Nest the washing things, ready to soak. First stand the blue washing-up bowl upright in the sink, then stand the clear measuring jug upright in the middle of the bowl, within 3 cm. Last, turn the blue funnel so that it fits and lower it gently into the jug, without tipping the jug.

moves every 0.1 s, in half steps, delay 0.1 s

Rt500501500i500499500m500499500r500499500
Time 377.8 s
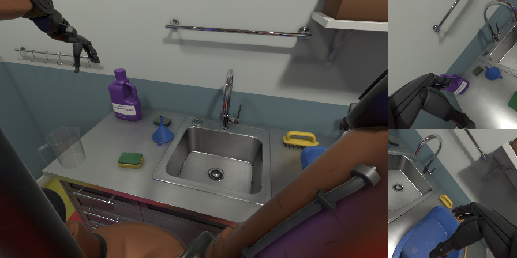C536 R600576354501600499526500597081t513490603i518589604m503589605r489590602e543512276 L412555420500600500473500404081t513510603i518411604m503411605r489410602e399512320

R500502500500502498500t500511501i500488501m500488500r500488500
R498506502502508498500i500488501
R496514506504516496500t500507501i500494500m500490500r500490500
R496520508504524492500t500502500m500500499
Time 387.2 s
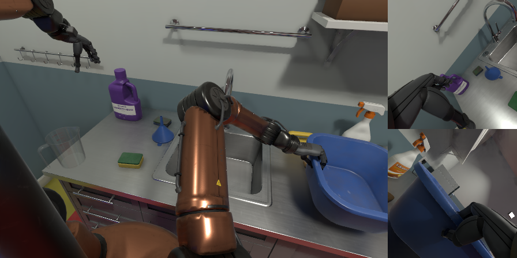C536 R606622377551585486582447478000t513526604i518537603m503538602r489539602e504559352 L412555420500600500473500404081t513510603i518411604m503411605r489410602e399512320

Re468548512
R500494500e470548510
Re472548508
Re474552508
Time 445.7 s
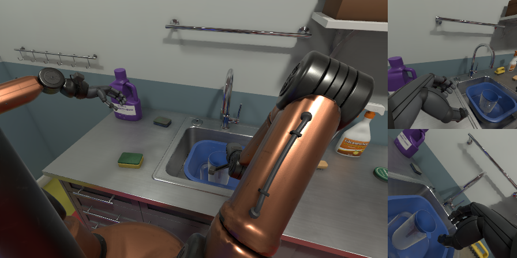C536 R534627387501591542503458591035t513515605i518563606m504563605r490563602e548527315 L434589415574564480474500403045t512490604i518432605m503432605r489432602e354568334

R509438428
R507452446
R506470464
R502486484
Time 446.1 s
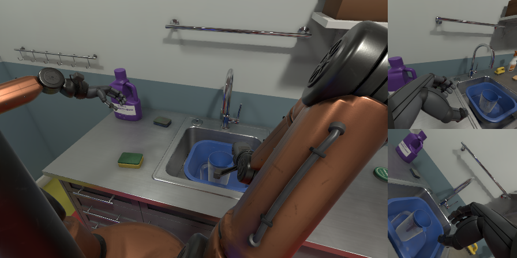C536 R536617375501591542503458591035t513515605i518563606m504563605r490563602e546518299 L433589415574564480474500403045t512490604i518432605m503432605r489432602e354568334

R500496496
hold
hold
hold
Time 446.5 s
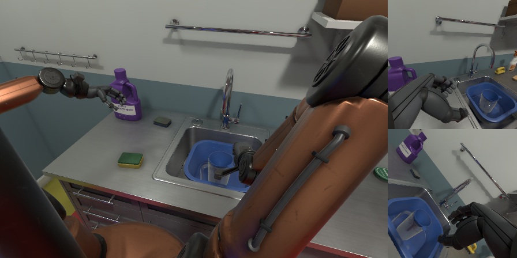C536 R536616374501591541503459591035t513515605i518563606m504563605r490563602e546517298 L434589415574564480474500403045t512490604i518432605m503432605r489432602e354568334

hold
hold
hold
hold
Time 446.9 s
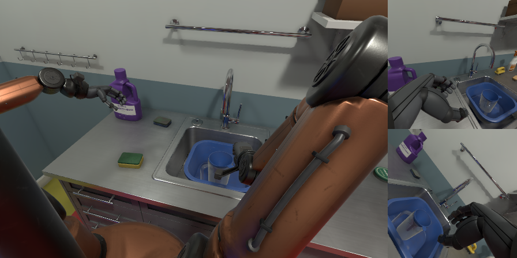C536 R536616374501591541503459591035t513515605i518563606m504563605r490563602e546517298 L434589415574564480474500403045t512490604i518432605m503432605r489432602e354568334

hold
hold
hold
hold
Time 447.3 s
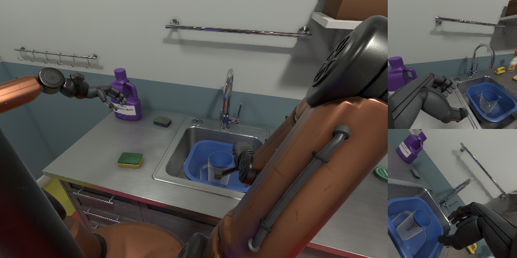C536 R536616374501591541503458591035t513515605i518563606m504563605r490563602e546517298 L434589415574564480474500403045t512490604i518432605m503432605r489432602e354568334

done
